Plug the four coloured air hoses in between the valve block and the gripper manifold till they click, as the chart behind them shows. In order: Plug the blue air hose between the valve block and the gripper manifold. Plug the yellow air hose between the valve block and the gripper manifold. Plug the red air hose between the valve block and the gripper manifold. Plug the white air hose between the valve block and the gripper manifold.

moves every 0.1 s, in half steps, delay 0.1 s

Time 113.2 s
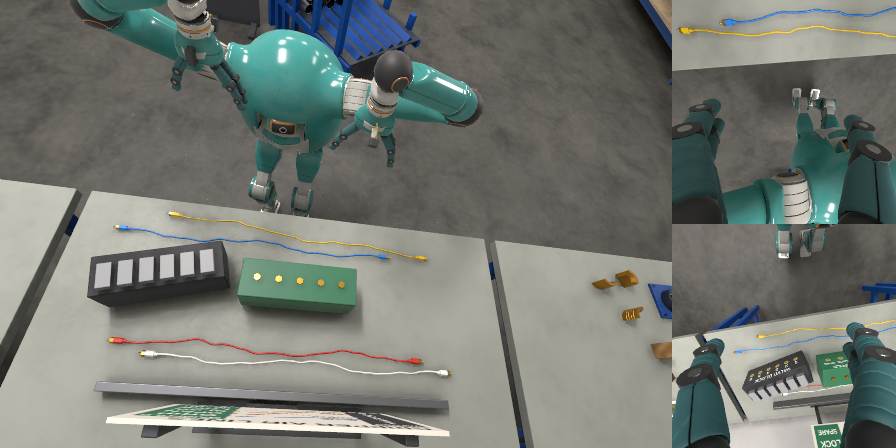C561 R449636399500600500598500482126t500425646i512574647m488574647e392614429 L541652382500600500402500518126t500575645i512426647m488426647e602630407

hold
R499492502 L499492502
R500476504e502478505 L501476503e500480504
R502460505497500501500e502458510 L500458504497500501500e500460509
R502450505e504450511 L500450504e500452509
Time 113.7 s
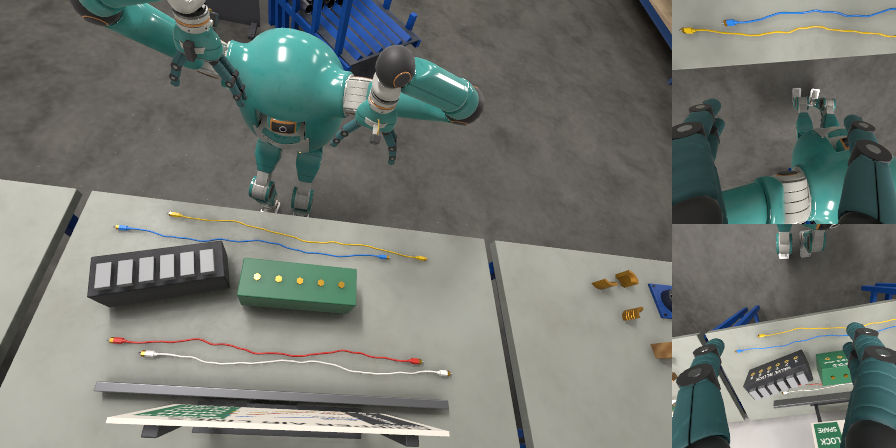C561 R449632399500600500598500482126t500425646i512574647m488574647e392613430 L541648382500600500402500518126t500575645i512426647m488426647e601628407

R500458500e504458506 L500458500e498458504
R500468496e500462504 L500470496e500462504
R499488493503500499500e498480499 L499488493503500499500e500478500
R499502493 L500502496
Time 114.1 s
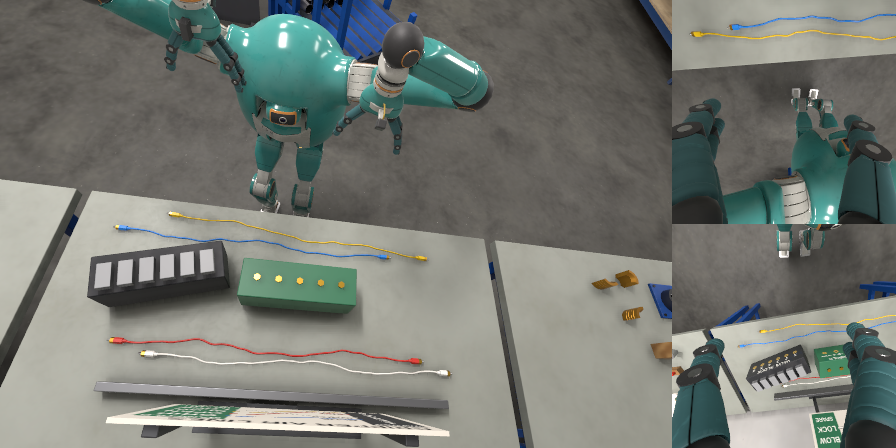C561 R450623399500600499598500482126t500425646i512574647m488574647e393603431 L541639382499600499402500518126t500575645i512426647m488426647e601618408

hold
hold
hold
hold
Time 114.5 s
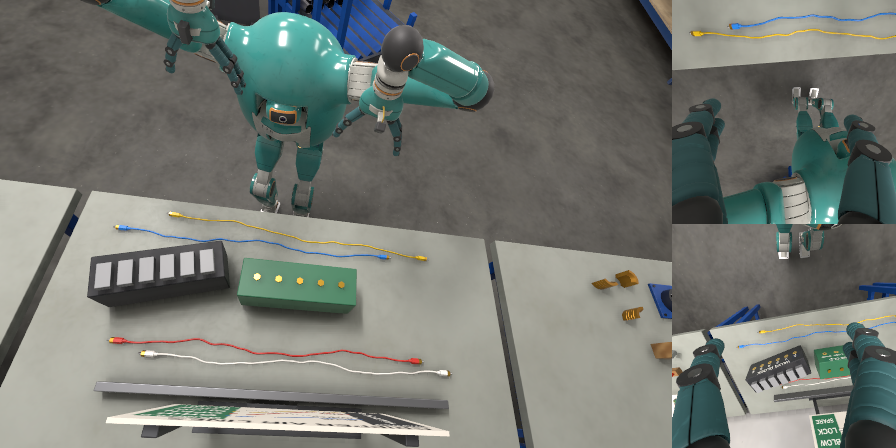C561 R449624398500600500598500482126t500425646i512574647m488574647e393602431 L541640381500600500402500518126t500575645i512426647m488426647e601618408

R500500500
hold
hold
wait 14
R498502499t500501500i500499500m500499500 L490500502502500505500t500499500i500501500m500501500
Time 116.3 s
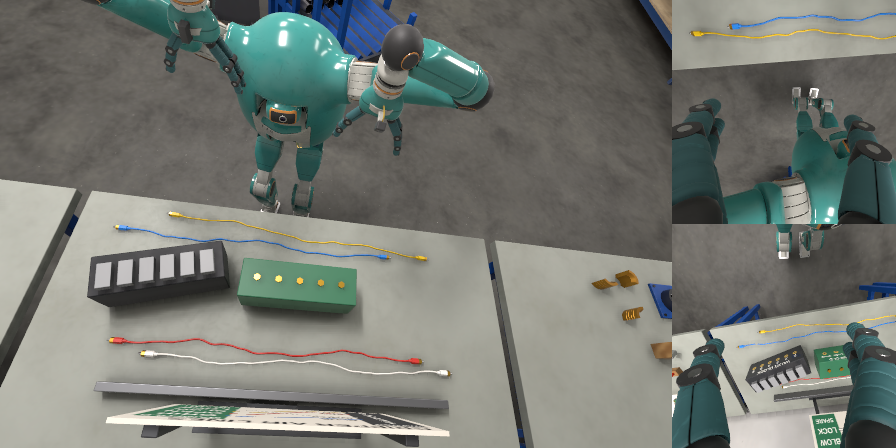C561 R449624399500600500598500482126t500425646i512574647m488574647e393602431 L541640382500600500402500518126t500575645i512426647m488426647e601618408

R492510494500506500500t500509500i500491500m500491500 L445496510513496530500t500491500i500509500m500509500
R482520487500512500500t500512500i500488500m500488500 L397490519524490557500t500488500i500512500m500512500
R472532480500516500500t500511500i500489500m500489500 L380474522532484570500t500489500i500511500m500511500
R465540475500520500500t500508499i500490499m500490499 L385458520535482569500t500492500i500511500m500511500e506512496
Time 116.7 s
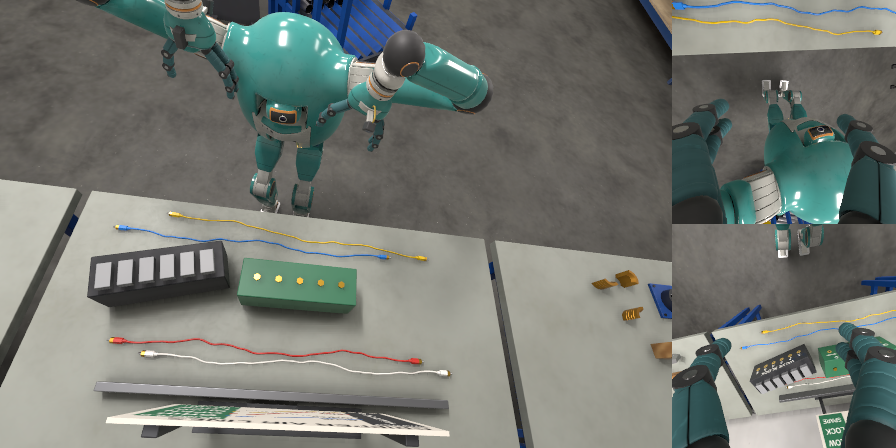C561 R446629396500600500597500475109t500436646i512562647m488562647e389605431 L522637385465593514407464508110t500564646i512437647m488437647e601620406

R464544473500524500500t500507500i500489500m500489500 L398442511537478568500t500493500i500511500m500511500e505510498
R463548474500526500500t500506500i500489500m500489500 L411428501539474564500t500494500i500511500m500511500
R462550472500526500500t500506500i500488500m500488500 L424414489543472564500t500494500i500511500m500511500
R461548471500524500500t500507500i500489497m500489497 L434402476546468563500t500494500i500511497m500511497
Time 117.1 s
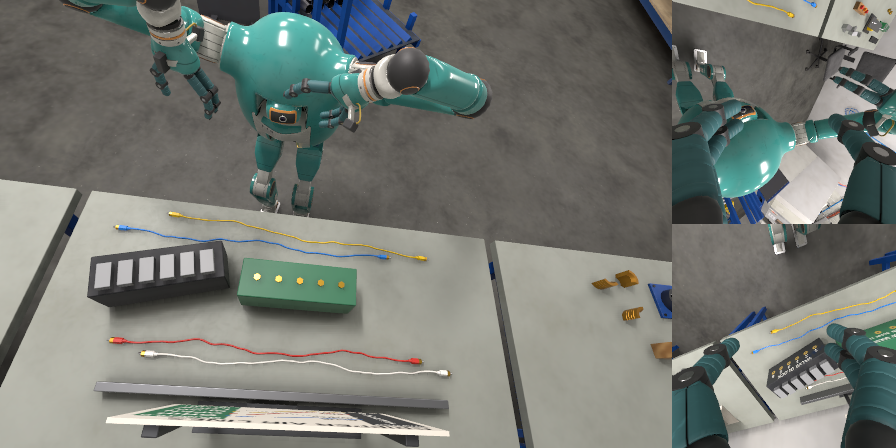C561 R439638391500600500591500459091t500443646i512551647m488551647e385609432 L503624387428565525431430482092t500557646i512448647m488448647e602621405

R461548471500524500500t500508499i500489492m500489492 L449398459549466560500t500493500i500511493m500511493
R462548474500526500500t500508500i500488486m500488486e479518508 L464396444548466557500t500492499i500512487m500512487
R462548474500526500500t500509498i500488487m500488487e480516511 L481402432548466553500t500491497i500512486m500512486e506510501
R459546475500524500500t500509494i500489491m500489491 L494410422550466549500t500491494i500511490m500511490e506508501
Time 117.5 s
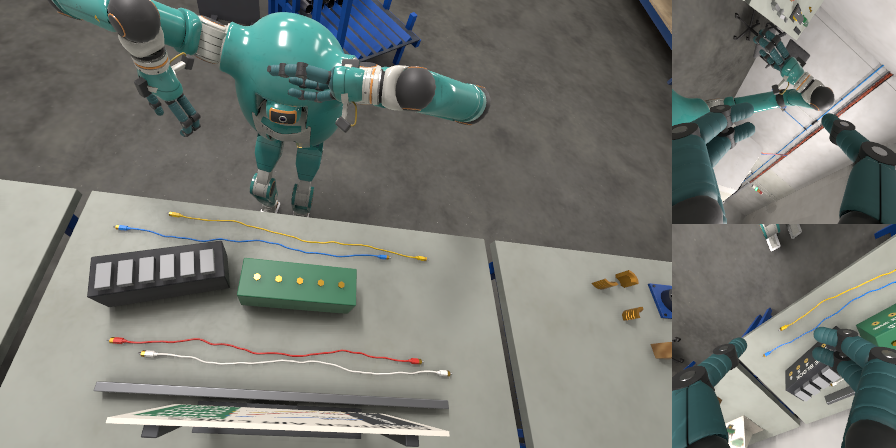C561 R430649384500600500581500442066t500452645i512535637m488535637e379614433 L492601377404520519473423442068t500549646i512464638m488464638e602625404

R459548475500524500500t500509490i500489496m500489496 L506418410554464549500t500491491i500511495m500511495e507512499
R460548473499524502500t500510487i500491499m500491499 L517428400557462548500t500489488i500510499m500510499e507514499
R461550471499526502500t500511489 L532444392556462546500t500489489i500505500m500505500e507516499
R461548471498526499500t500509493i500495500m500495500 L545456388555464543500t500491493i500505500m500505500e508512502
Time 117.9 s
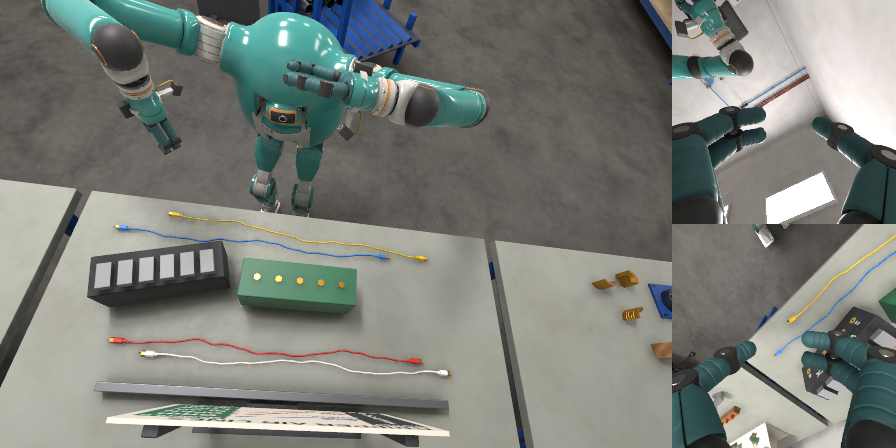C561 R421659378500600501569501428042t500465634i512523631m488523631e375618434 L494583356402482492516451414042t500535635i512476631m488476631e603627404

R461548471498526499500t500507498 L554474386556464541500t500493497
R458546472500524500500t500506500 L561490387557464539500t500494499i500503500m500503500
R460546473500524500500t500505500 L566510390558464537500t500495500
R462544472500526500500 L572524390560462536500t500496500
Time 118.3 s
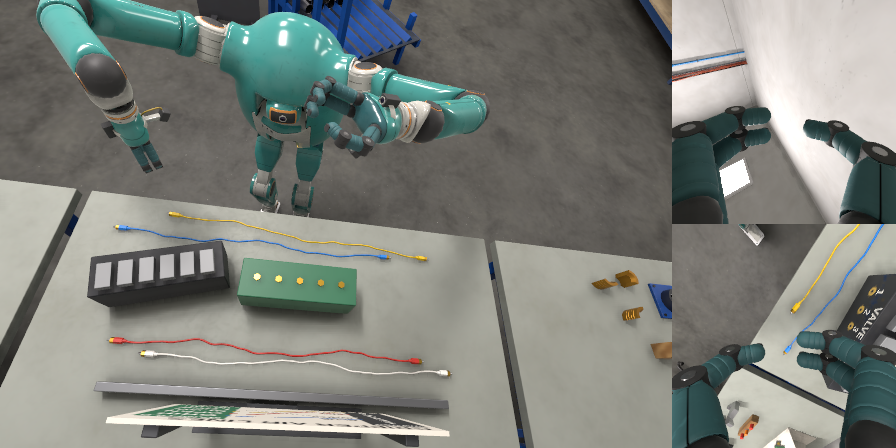C561 R412670372500600501554500416029t500474630i512520631m488520631e372623434 L507578330418465455548500412029t500526629i512480631m488480631e605629404

R462544472500526500500t500505498i500497498m500497498 L580546394563462535500t500494499i500503499m500503499
R462546472499524502500t500501500i500499500m500499500 L586562399564462534500t500499500i500501500m500501500
R462548472499524502500t500504499i500497499m500497499 L586580409565462532500t500496498i500504498m500504498
R462550472498526499500t500501501i500501501m500501501 L583590424564462529500t500499500i500499500m500499500
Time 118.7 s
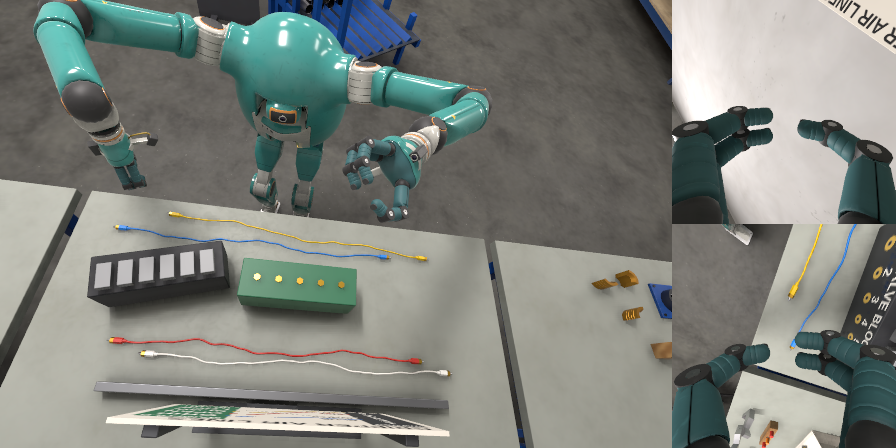C561 R404680366500600501537501407023t500478629i512518630m488518630e371627432 L526590306444477420562551441023t500522629i512482630m488482630e606627406

R461550471498526499500 L577602443561464526500
R460548473499524502500t500500501 L573608461560466523500t500500501
R463548474499524502500e501516487 L573616476561466521500
R462548474500526500500e504512486 L571618489562466522500
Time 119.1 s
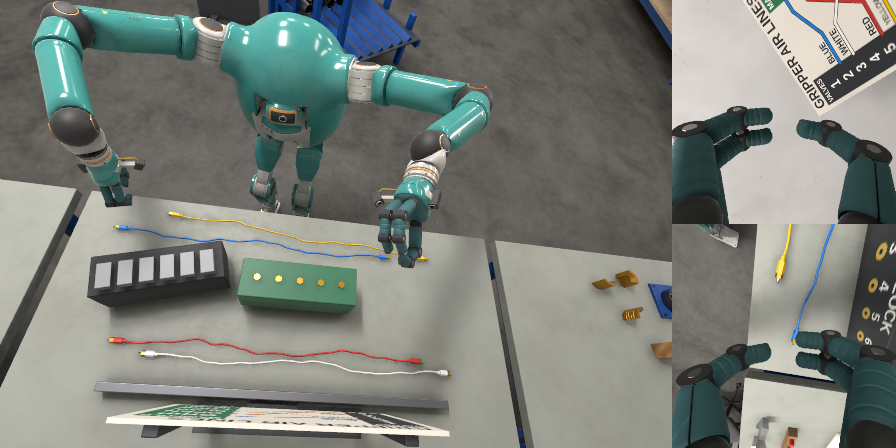C561 R395691359500600500518500402023t500479630i512519631m488519631e370632430 L544614295469510405558580489023t500521629i512481630m488481630e606626407

R462548474500526500500 L563616502560468519500
R463548474500524500500 L552608515555472514500
R467550481500518500500 L546604525553474513500
R475544487497514501500 L540590532550476512500e498498499
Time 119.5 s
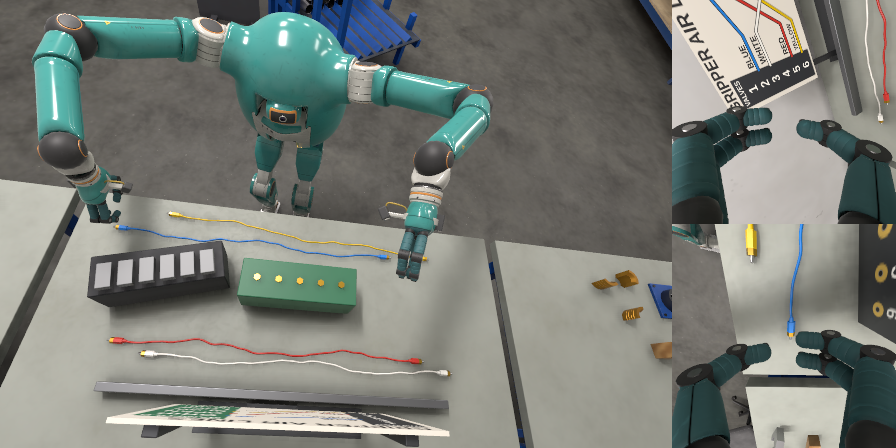C561 R386703353500600501498501400023t500479630i512519631m488519631e371637426 L559643297488552415542580543023t500521629i512481630m488481630e607628407

R488536492497508501500 L535582538549478509500e496496498
R497528497 L529574542545480507500e497500497
R501514498 L525568547541482506500e499500497
L521560549540484505500
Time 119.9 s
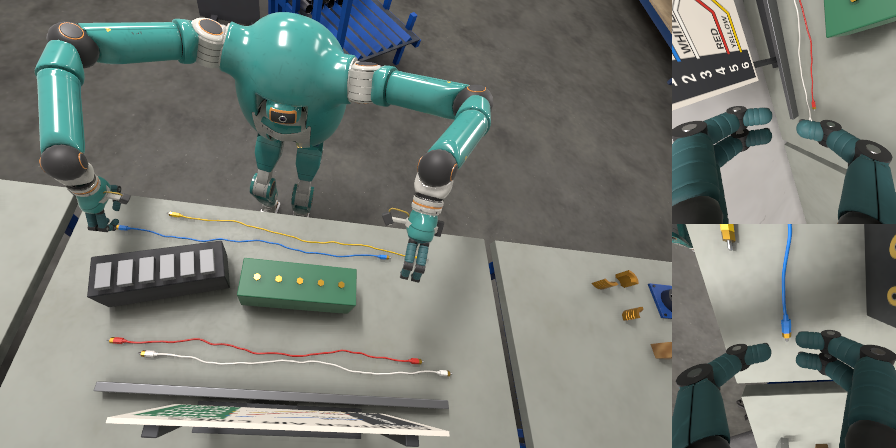C561 R384709352500600500494500400023t500479630i512519631m488519631e371640425 L565659306495574433529565570023t500521629i512481630m488481630e607628407

L519552555540484505500
L517548554540486505500
L515538549536488503500
L514532546530490501500
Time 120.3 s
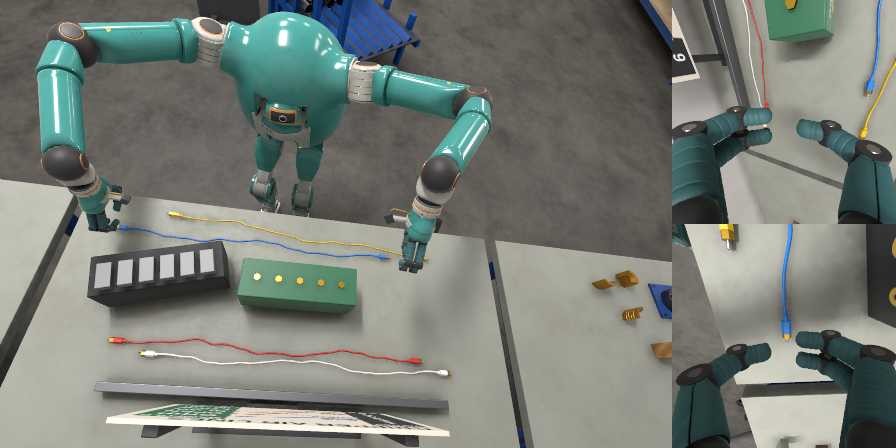C561 R384709352500600500494500400023t500479630i512519631m488519631e371640425 L569670318498590457518542589023t500521629i512481630m488481630e607628407

L512530550530490501500
L513528554532490502500
L513522554532490502500
L512520550529492500500
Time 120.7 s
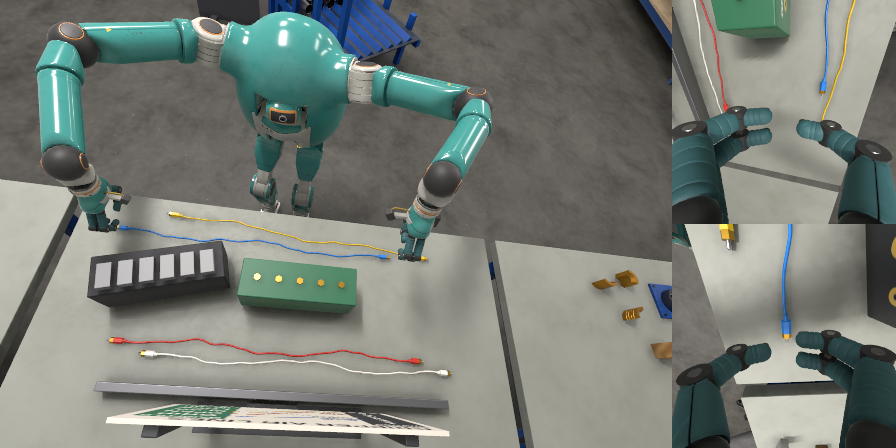C561 R384709352500600500494500400023t500479630i512519631m488519631e371640425 L572677330500598479511521597023t500521629i512481630m488481630e608629407

L510518546529494500500e497496501
L509514544526494501500
L504506526515496500500
hold
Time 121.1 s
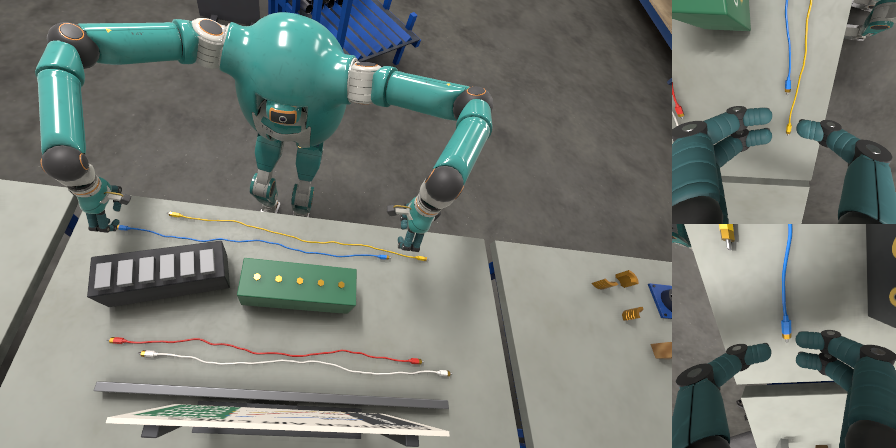C561 R384709352500600500494500400023t500479630i512519631m488519631e370640425 L574680340500600499506501600023t500521629i512481630m488481630e608629407

L500500500
hold
R500502500 L500504500
R501510498 L497524501
R501522498 L497550501
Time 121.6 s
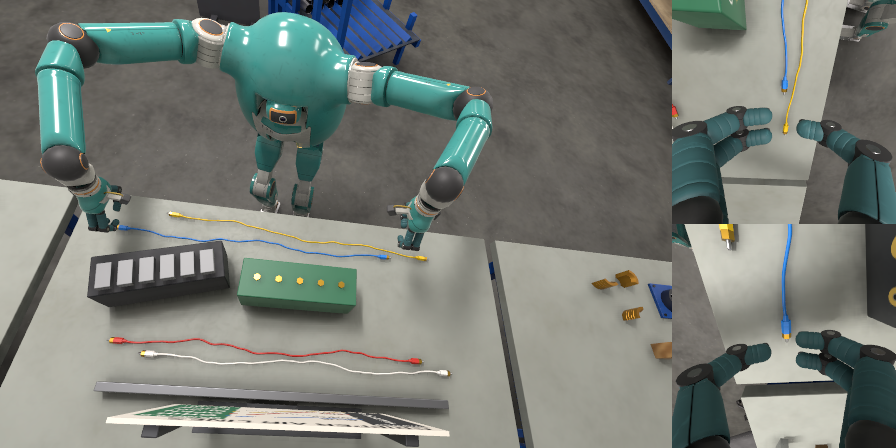C561 R384710352500600500494500400023t500479630i512519631m488519631e371640425 L574681341500600499506501600023t500521629i512481630m488481630e608630407

R499534497 L497576501
R497540497 L498590499
R497540497 L497598501500500500500
R500536496 L497596501e497514488
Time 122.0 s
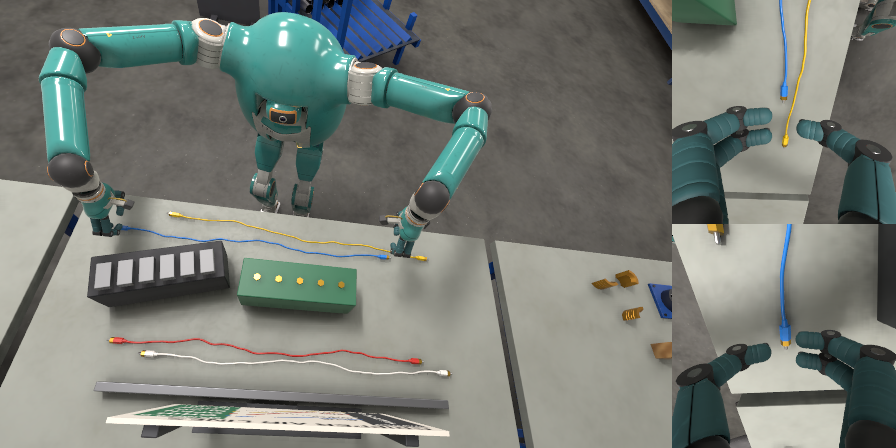C561 R384716352500600500494500400023t500479630i512519631m488519631e370643424 L573696341500600500505500600023t500521629i512481630m488481630e609633407

R499532497 L497594501
R498526499 L496590498500502500500
R498524499 L498574499
R501522498 L501554498
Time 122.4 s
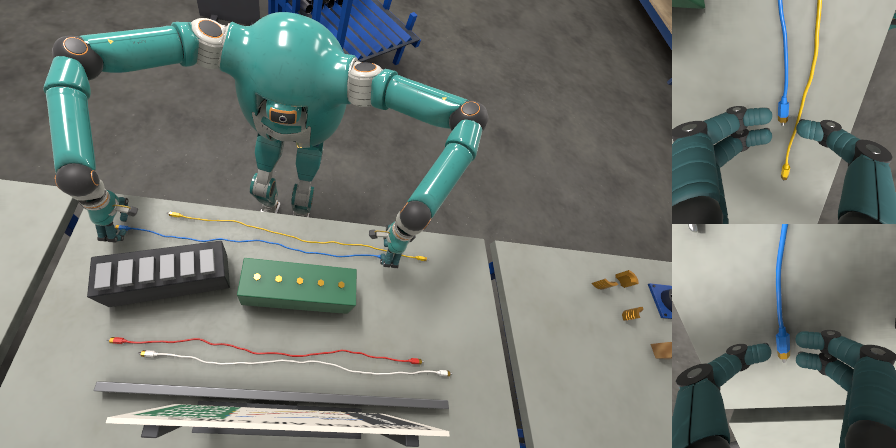C561 R384723351500600500494500400023t500479630i512519631m488519631e371646422 L573717341500600500506500600023t500521629i512481630m488481630e608637403

R500520500 L501540498
R500516500e504498495 L503532499
R501508498e504496495 L502518501
hold
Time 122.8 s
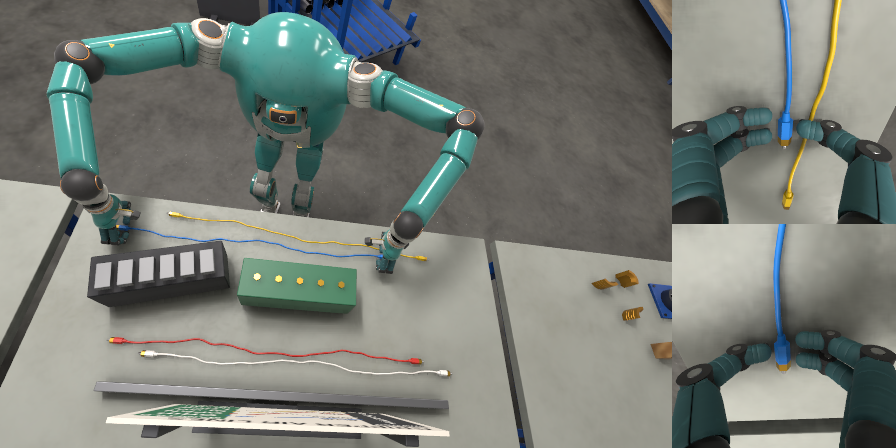C561 R384727351500600500494500400023t500479630i512519631m488519631e371647421 L573727341500600500506500600023t500521629i512481630m488481630e607640401

hold
Lt500500501
Rt500505500i500496500m500496500 Lt500496501i500504501m500504501
Ri500495500m500495500 Lt500495501
Rt500505500 Li500505500m500505500
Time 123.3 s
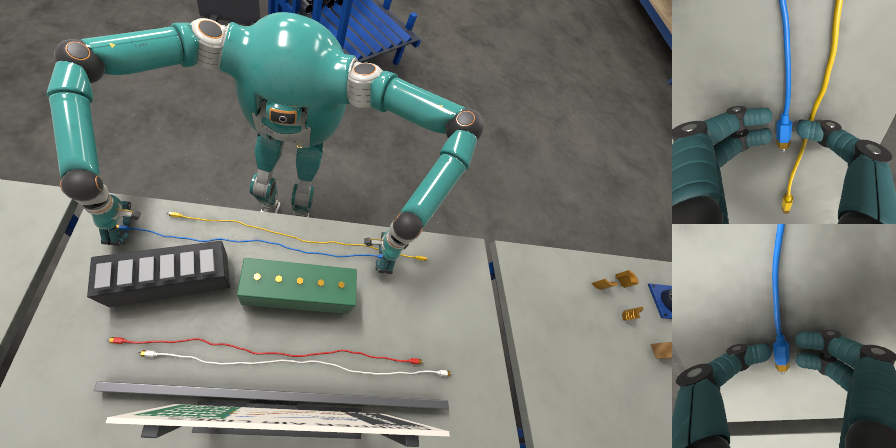C561 R384728351500600500494500400022t500480629i512519630m488519631e371647421 L573727341500600500506500600022t500520629i512481630m488481630e607640400

Rt500503500i500495500m500495500 Lt500501500i500505500m500505500
Rt500503500i500495500m500495500 L500504496i500505500m500505500
Rt500500501i500495500m500498500 Li500505500m500505500
Rt500499500i500499500 Li500505500m500505500
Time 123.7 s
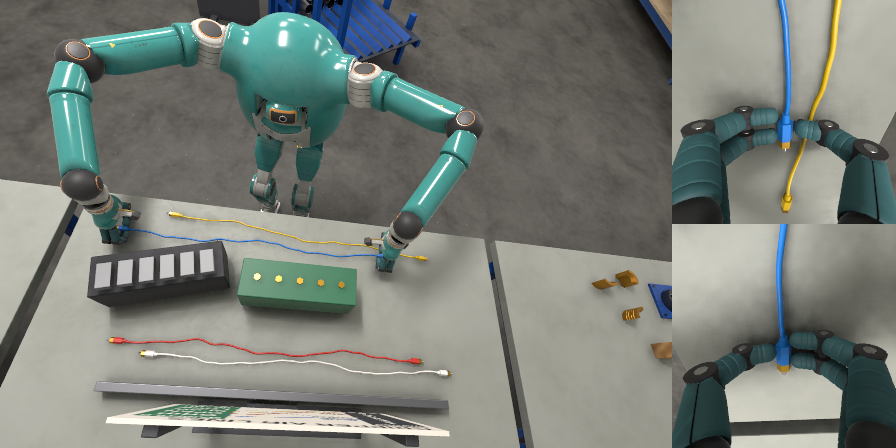C561 R384728351500600500494500400012t500484629i512513630m488513631e371647421 L573727341500600500506500600015t500519629i512487631m488487631e607640400

Rt500506496i500496497m500495497 Li500505500m500505500
Rt500513492i500490494m500489494 Li500505500m500505500
Rt500518488i500486491m500485491 L500502500i500505500m500500499
Rt500514492i500488494m500487494 Li500505500
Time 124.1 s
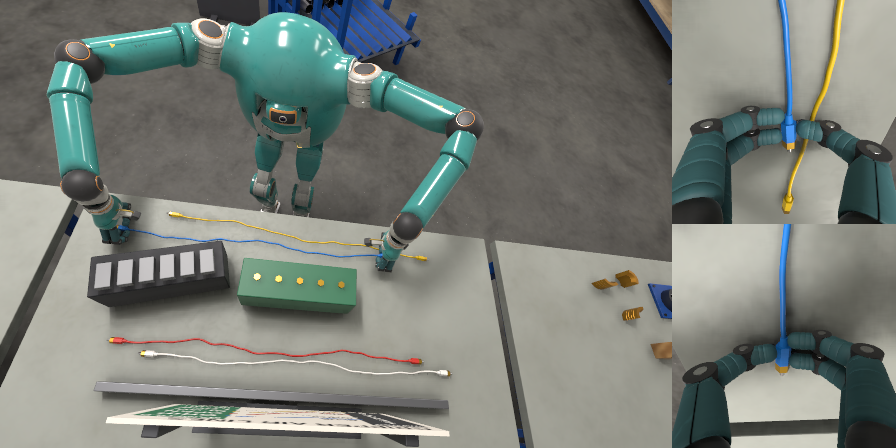C561 R384728351500600500494500400008t500486628i512511629m488512630e371647421 L573727341500600500506500600011t500520629i512493631m488492631e607640400

Rt500511494i500490495m500489495 Lt500494499i500503498m500504498
Lt500486494i500508494m500510495
Rt500512493i500489494m500488494 Lt500480489i500513490m500516491
Rt500514492i500488494m500487494 Lt500479487i500515489m500517490
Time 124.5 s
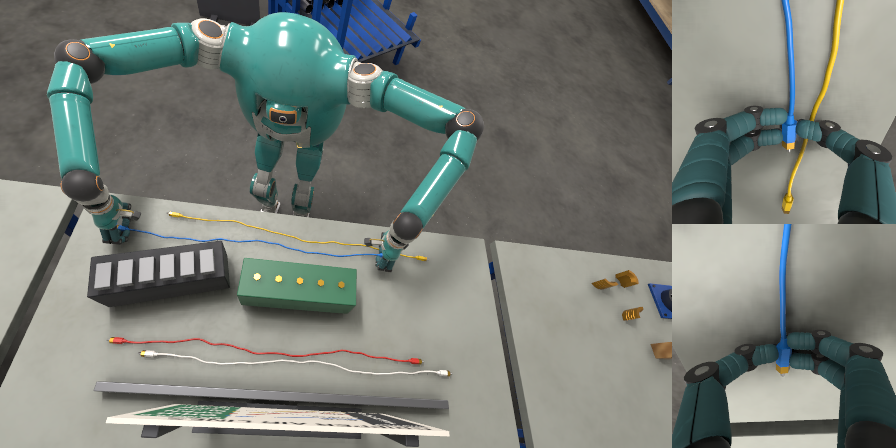C561 R384728351500600500494500400007t500487628i512511630m488512630e371647421 L573727341500600500506500600008t500519629i512495631m488493630e607640400

R500502500 Li500515490
Rt500514491i500487493m500486493 Lt500480488
Rt500516490i500486492m500485492
Rt500517489i500485491m500484491
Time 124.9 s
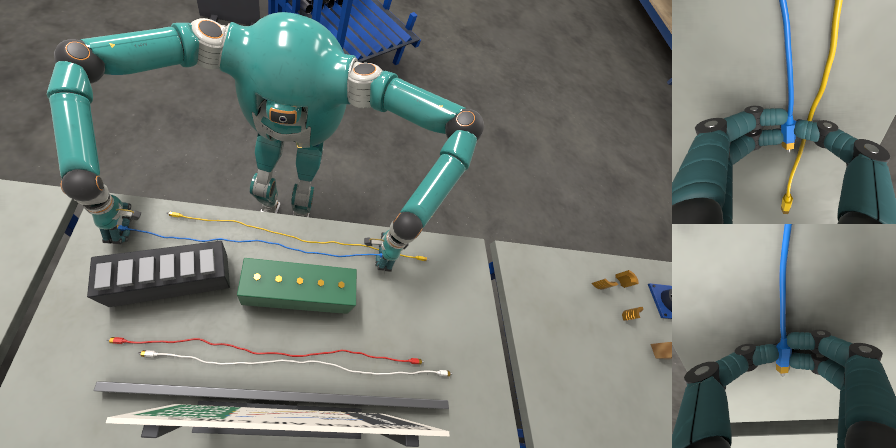C561 R384728351500600500494500400007t500487628i512510630m488512630e371647421 L573727341500600500506500600006t500517629i512495630m488493630e607640400

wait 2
R500488500502498501500 L501488498
R500472500500494500500 L499476497500502500500
R501464498498484499500 L499470497500512500500
R501466498500472500500 L500470500500522500500t500480487i500515490m500518489
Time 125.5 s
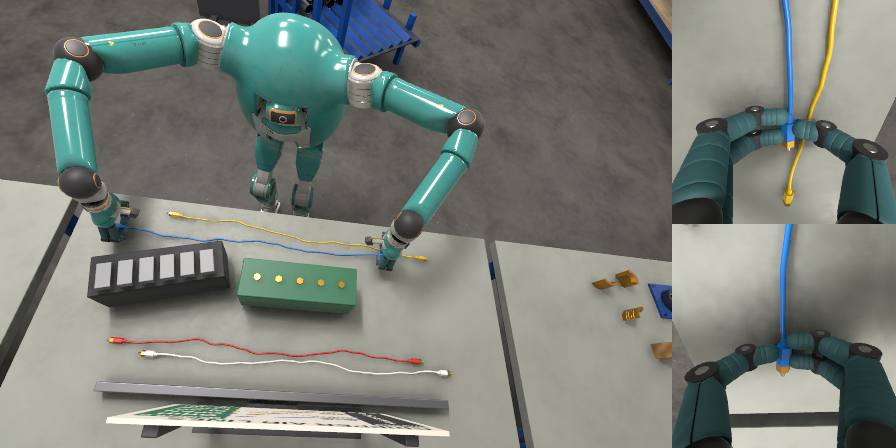C561 R384724351500600500498500400007t500487628i512510630m488511630e371646422 L573724341500600500508500600005t500516629i512496630m488493631e607640401

R504466500502466501500 L500466500500528500500e502484510
R510466498500464500500 L500464500500530500500
R519470498500464500500 L496464500500532500500
R529480498500464500500 L492466498502532501500t500479487i500517489m500519488
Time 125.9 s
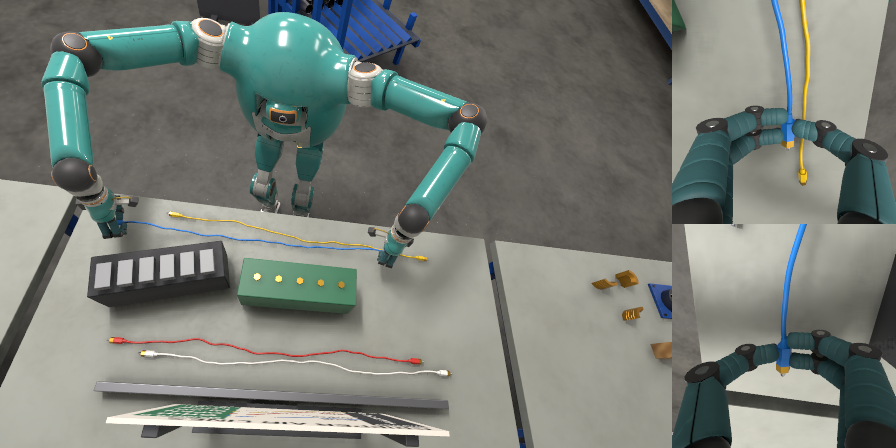C561 R386716351500600500527500404007t500487628i512510630m488511630e371643423 L572716341500600500532500595005t500516629i512496631m488493632e608637403

R536488494500462500500 L488466497502532501500
R536492493500462500500 L486466498500532500500
R536494494500464500500 L483468499500532500500
R537494497500464500500e510492492 L481470498500532500500
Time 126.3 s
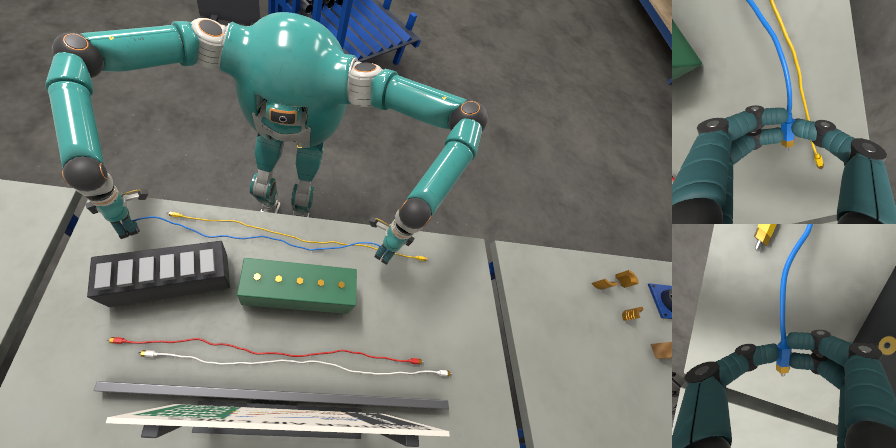C561 R394714349500600500553500415007t500487628i512510630m488512630e373643420 L569708340500600500555500584005t500516630i512496632m488493632e607636403

R537494497500462500500e511494490 L477472498500532500500
R537492495500462500500e512496488 L473474496500532500500
R536492493500464500500e515494487 L469480495500532500500t500478485i500518487m500520487
R536494493500464500500 L469488497502530501500
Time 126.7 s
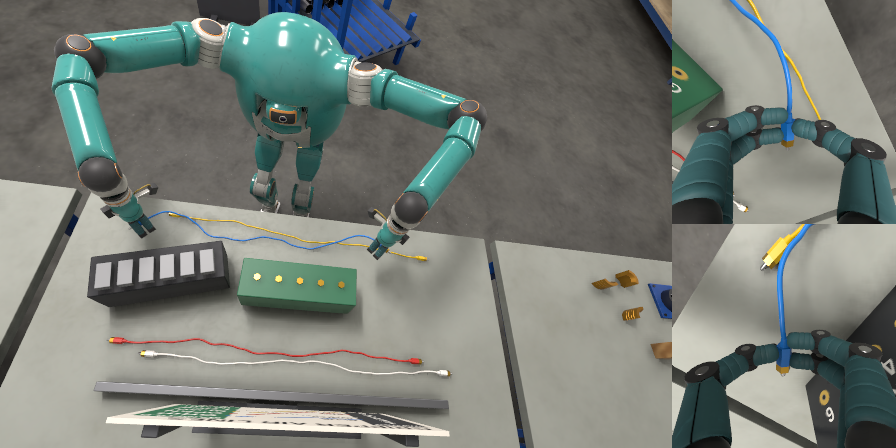C561 R401712349500600499572500431007t500487628i512510630m488512630e375642419 L565703339500600500571500570005t500516630i512496632m488493632e606634402

R536492493500464500500 L465492495502530501500
R537494495500464500500 L465498495500532500500
R538492493498464499500 L463500494500532500500
R540492494500462500500 L463500494500532500500e476494480
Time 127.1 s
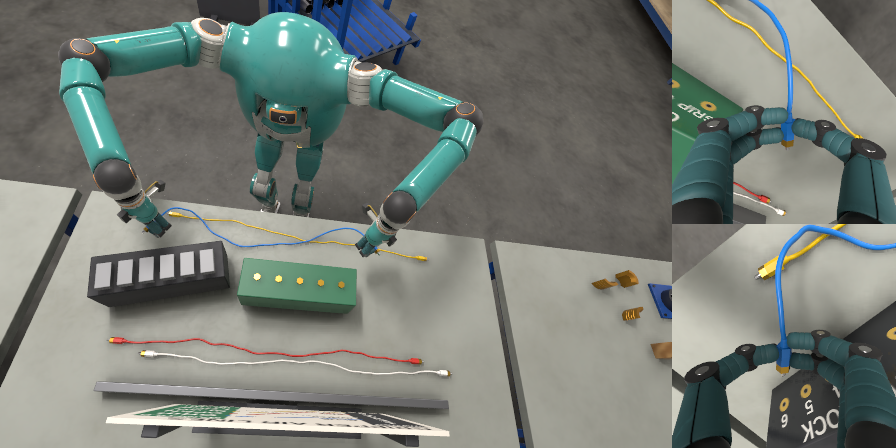C561 R410711347500600499589500454007t500487628i512510630m488512630e378641415 L557701338500600501586500551005t500516631i512496632m488493632e602634398

R538492493500462500500 L461502493500532500500e477492483
R538494493500464500500 L463502494500532500500
R537494495500464500500 L463504494500532500500
R537496495500464500500 L463508494500532500500
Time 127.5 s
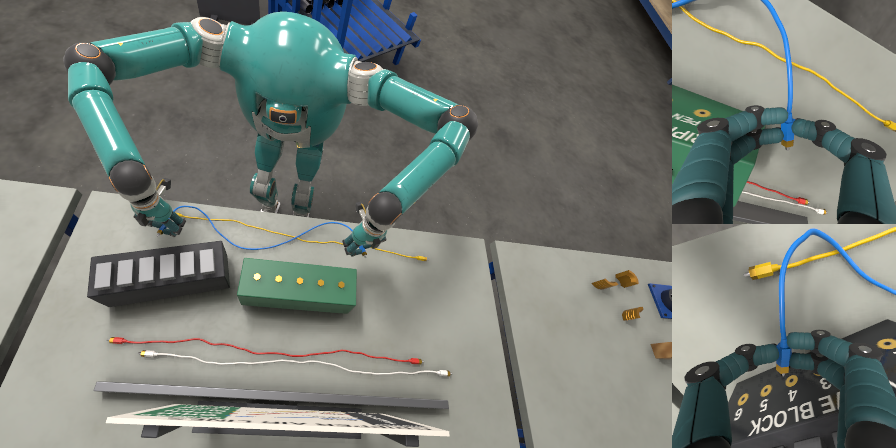C561 R418709346500600499598500481007t500487628i512510630m488512630e382641412 L549702337500600501596499528005t500516631i512496632m488493632e597633394

R538492493498464499500 L463508494499530502500
R538492493498462499500 L465508495499530502500
R537492495500462500500 L467510496500532500500
R537498495499464502500e522496486 L469516495500530500500
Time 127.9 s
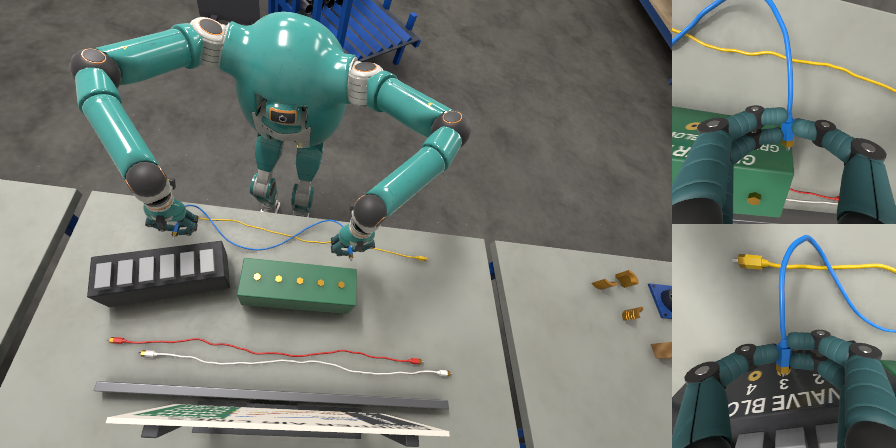C561 R427707345501600498600500510007t500487628i512510630m488512630e386642409 L541704336500600501600500504005t500516631i512496632m488493632e592634389

R536512494499470502500e523500484 L475534497500522500500
R531528494500478500500 L480546500500514500500e483510485
R519542498500488500500 L489546499
R506544501 L494536499
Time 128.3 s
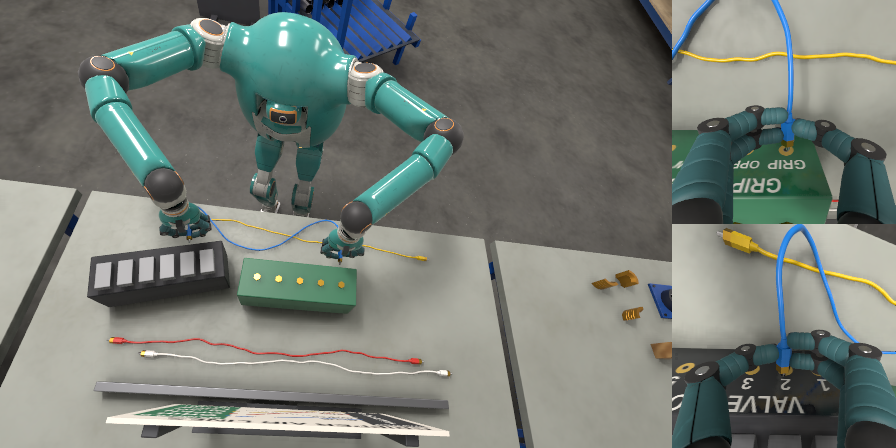C561 R434711343500600498596500530007t500487628i512510630m488512630e391643406 L536711335500600501599500489005t500516631i512496632m488493632e588636386

R499528502 L500524500
R500508500
hold
hold
R502506490498500499500 L500500487502500501500
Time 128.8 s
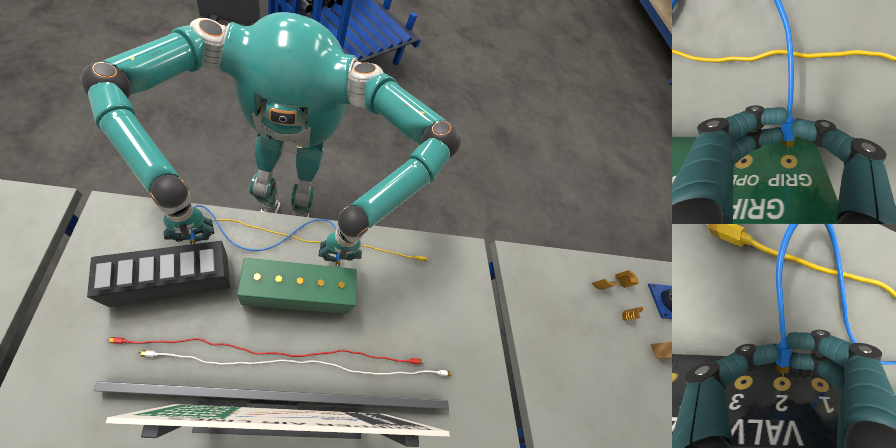C561 R434716344500600498595501530007t500487628i512510630m488512630e391646405 L535715335500600501599500490005t500516631i512496632m488493632e587638385

R504510478496500498500 L499502473504500500500
R505508476 L499502473
R504502482 L501500478
R505500485 L501500483
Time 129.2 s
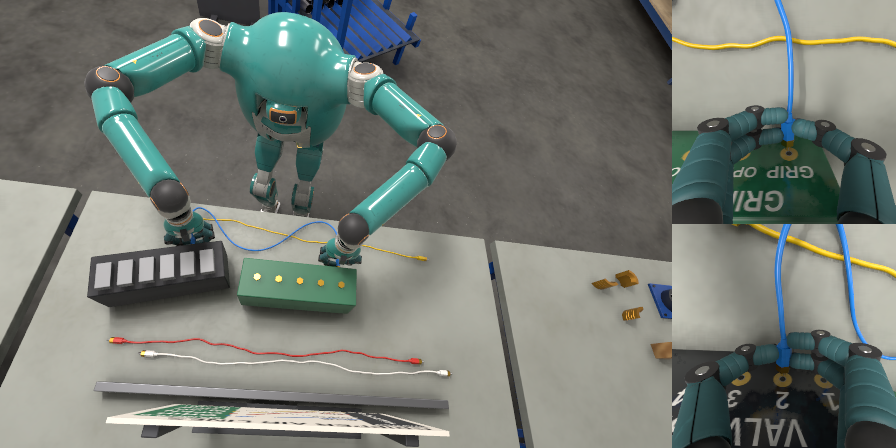C561 R435718340501600497595500530007t500487628i512510630m488512630e393647403 L535716331500600503599500490005t500516631i512496632m488493632e584640383

R503500484 L499500484
R505500480 L498500479
R504500478 L498500475
hold
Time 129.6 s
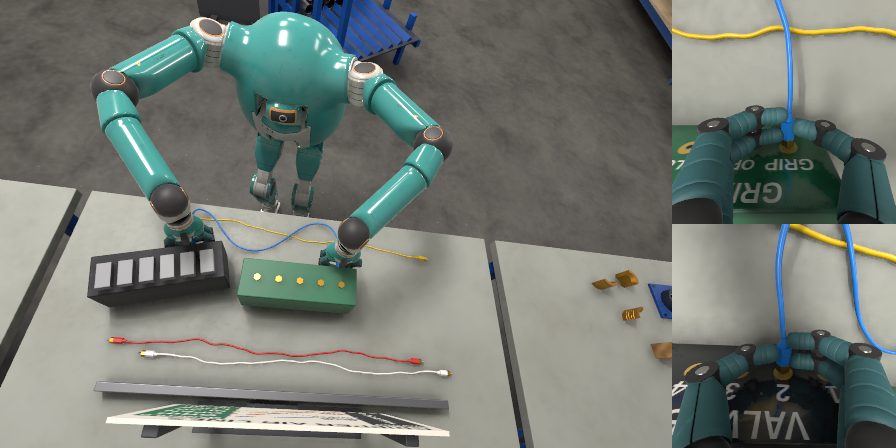C561 R435717338501600497595500530007t500487628i512510630m488511630e395649402 L535716329501600503599500490005t500516631i512496632m488493632e582641381

hold
R500502496 L499500493
R498502504 L497500501
R497502505 L499500502
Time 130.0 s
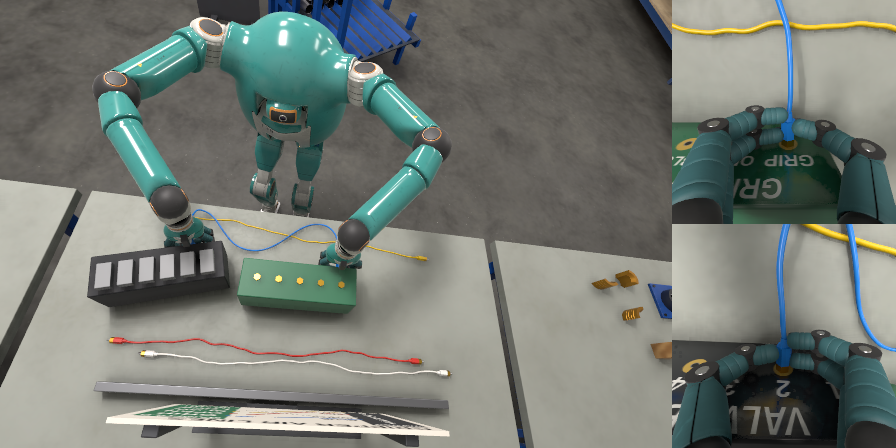C561 R435717337501600496595500530007t500487628i512510630m488511630e396649401 L535716328501600503599500490005t500516631i512496632m488493632e582641381

L499500502
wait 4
L497500503
hold
hold
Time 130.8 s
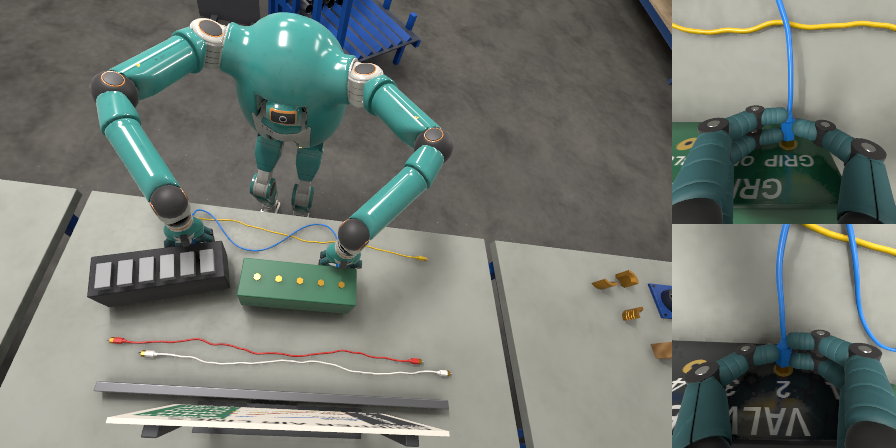C561 R435717337501600496595500530007t500487628i512510630m488511630e395648402 L535716328500600503599500490005t500516631i512496632m488493632e583640382

R498502504t500515491i500487493m500486492 L498500504t500480486i500515488m500517488
R499502502t500506496i500496497m500494496 L499500502t500489492i500504494m500506494
Rt500496501i500506500m500504500 Lt500500498i500490498m500493497
Rt500492502i500509501m500508500 Lt500505500i500487498m500488498
Rt500492502i500510501m500508500 Lt500506501i500485499m500487499
R497498501i500507501 L500496500t500505501i500490501m500491501
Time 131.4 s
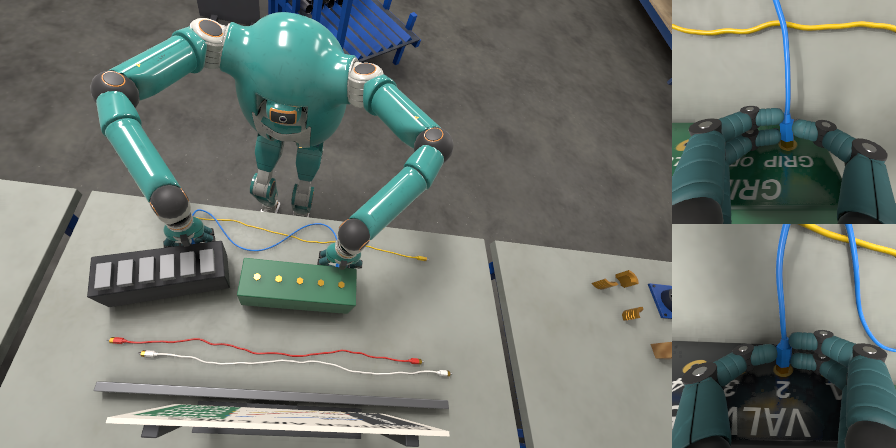C561 R435717337501600497595500530013t500484629i512514630m488515630e395649402 L535716328500600503599500490011t500517629i512489630m488488630e583641382

R498486499500502500500t500498500i500502500 L501488498t500502500i500496501m500497501
R500476500500506500500m500500501e500482504 L502478501500498500500t500500499
R499478506501514498500t500501500i500499500e497480505 L502474510500492500500t500499499
R497482512501524498500m500499500 L504474520500484500500
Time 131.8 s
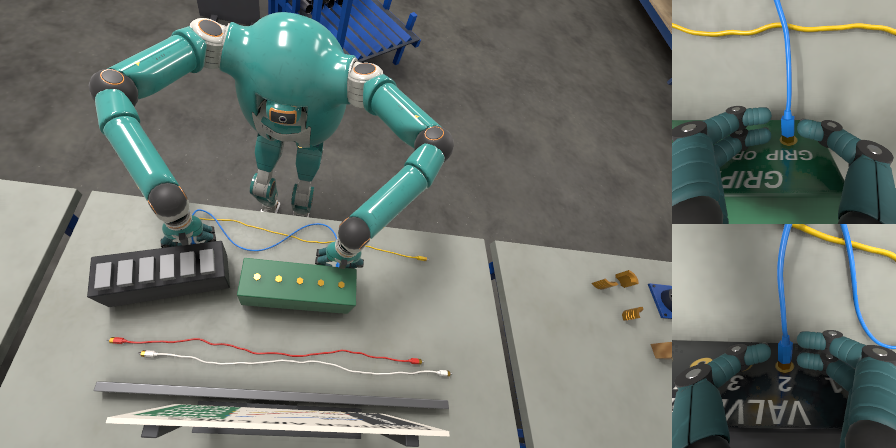C561 R435715337501600497596500528024t500479630i512520630m488520630e395647402 L535713328500600503600500490024t500522630i512480631m488480631e583640382

R497484516500532500500 L505468528500476500500
R497484516500536500500 L508464535500472500500e520470523
R495484515500536500500 L515464533498470499500e526474525
R492484516501536498500 L524468529500470500500e528480526
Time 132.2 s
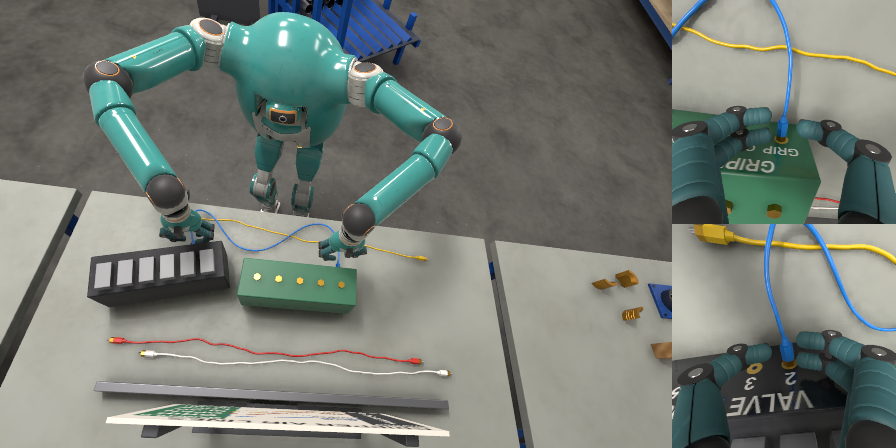C561 R434711340500600497600500506023t500479630i512519631m488519630e393643404 L536706334500600502600500506023t500521629i512481631m488480631e587635386

R494484517501536498500 L537478521500470500500e531486528
R494484517502536501500 L546488515501470498500e532496526
R493484515502536501500 L554496507501470498500
R492488516503536499500 L556502504500470500500
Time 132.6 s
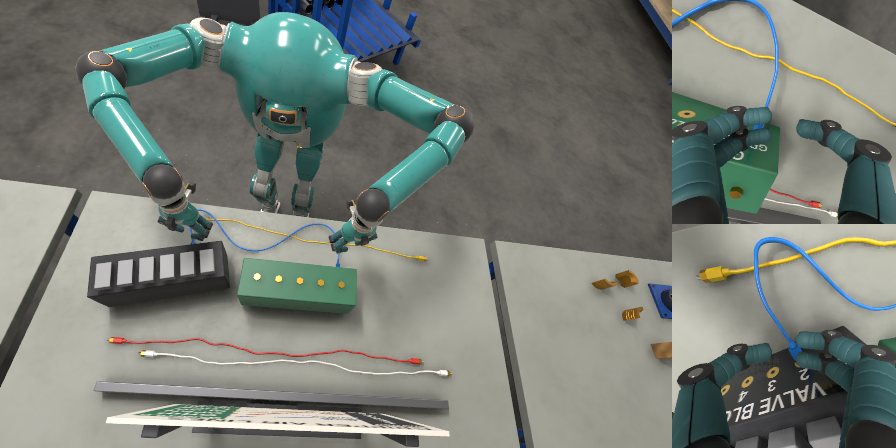C561 R433707344500600497598499478023t500479630i512519631m488519630e390640407 L544701339500600502596500529023t500521629i512481631m488480631e594632392

R490486517501536498500 L554500503500470500500
R492488518500536500500 L554500503500470500500
R489490519500536500500e489480515 L555502501500470500500
R487492518501536498500 L555504501500472500500
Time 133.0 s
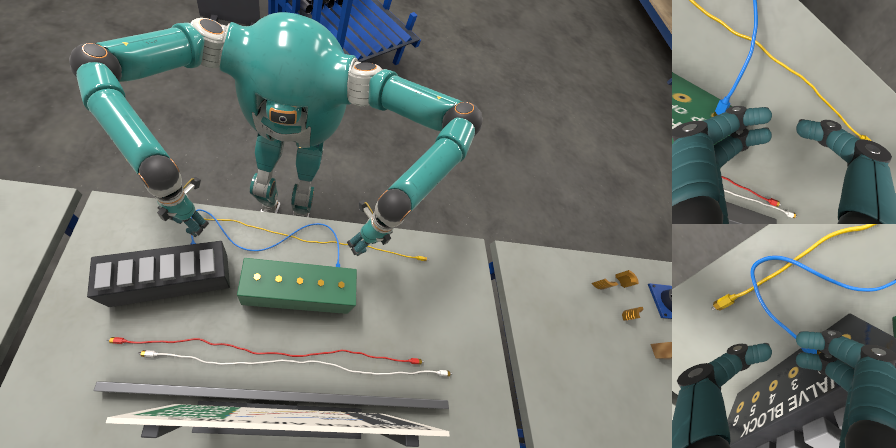C561 R431705348500600498586499449023t500479630i512519631m488519630e387637410 L558701340499600502585500553023t500521629i512481631m488480631e603633399

R486494520501536498500 L554504503501472498500
R485498519502536501500 L553504504499470497500
R485500519502536501500 L556502504498470499500e521500525
R485500519501538498500 L558502503500470500500e520498524
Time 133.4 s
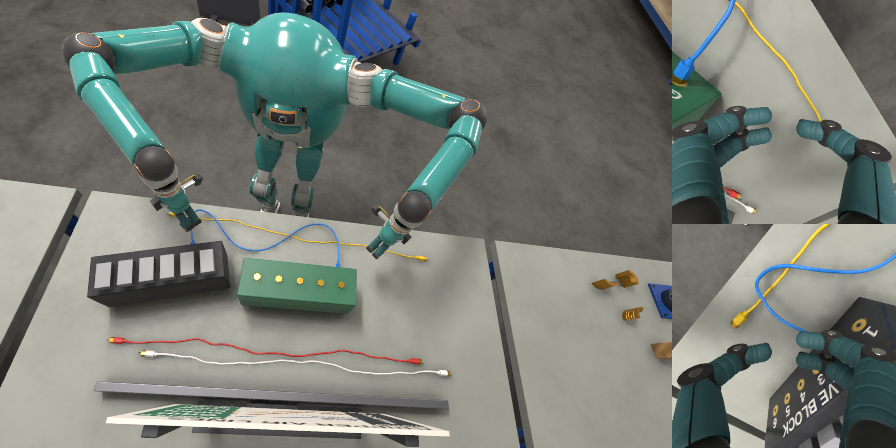C561 R428704352499600498571499430023t500479630i512519631m488519630e384635413 L568702340500600501573499569023t500521629i512481631m488480631e607635403

R484500517501536498500 L555502501500470500500
R484502517502536501500 L552504502500470500500
R484502517502536501500 L552504502498470499500
R484500517500536500500 L554504503499470497500
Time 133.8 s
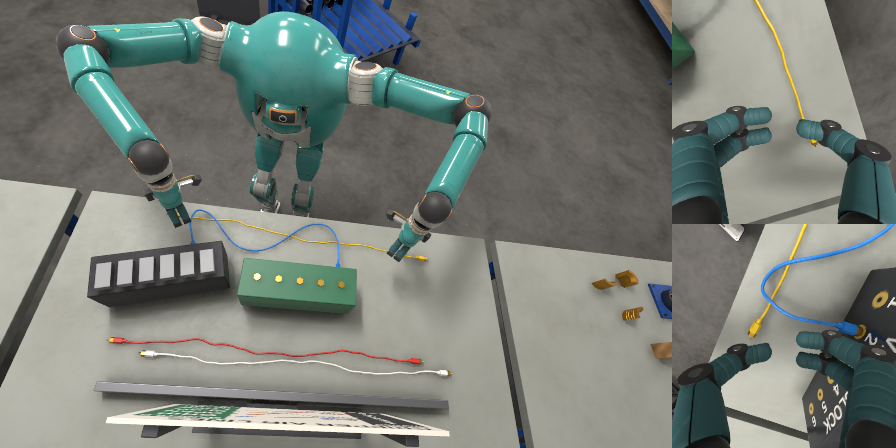C561 R424704356499600499549499413023t500479630i512519631m488519630e381634416 L580702341499600501555500584023t500521629i512481631m488480631e611635408

R483502518501536498500 L553502504501470498500
R484500517501536498500 L553502504500470500500
R484502517500536500500 L554502503500470500500
R485502517500536500500 L552502502500472500500
